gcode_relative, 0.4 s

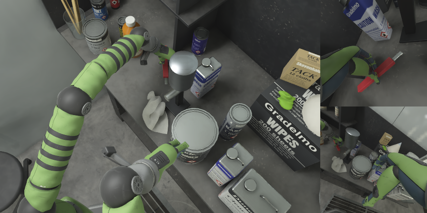R 443 47 413, 1 3 -100, 100 -1 1, 98, tips 15 -16 144, 23 97 144, 6 97 144. L 810 448 49, 12 18 -98, -72 70 4, 23, tips 14 -23 147, 23 -62 143, 6 -60 144. Camera 344 -68 1182, 25 29 -92, 77 -64 0

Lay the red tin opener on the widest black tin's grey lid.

T1 G91 G1 X8.0 Y-12.3 Z-15.8 A2.6 B-1.2 C-1.0 S68.2
T1 M100 (thumb) 0.2 11.2 -1.3
T1 M100 (index) 0.0 -16.2 0.0
T1 M100 (middle) 0.0 -15.9 0.0
T2 G91 G1 X-69.2 Y-9.3 Z58.9 A0.3 B0.1 C2.0 S8.1
